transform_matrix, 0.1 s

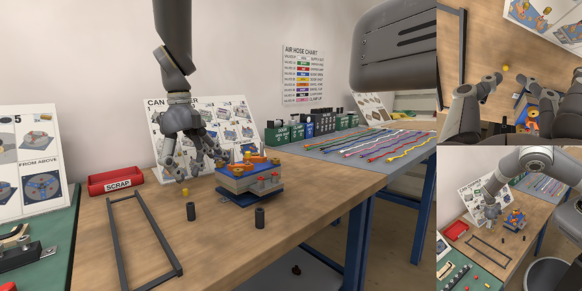R 448 354 64, 0 -1 -100, 58 -82 1, 27, tips 0 -26 175, 30 124 157, 0 25 178, -30 125 157. Base. Camera -57 367 241, 96 -19 -22, -21 -98 -6
matrix: 0.818 0.576 -0.002 0.448 0.576 -0.818 -0.010 0.354 -0.007 0.007 -1.000 0.064; gripper: 0.027; thumb: 0.000 -0.026 0.175; index: 0.030 0.124 0.157; middle: 0.000 0.025 0.178; ring: -0.030 0.125 0.157
base: 0.000 0.000 0.000

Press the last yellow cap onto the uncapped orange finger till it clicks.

matrix: 0.811 0.585 0.003 0.447 0.585 -0.811 -0.002 0.363 0.001 0.004 -1.000 0.058; thumb: 0.000 -0.025 0.175
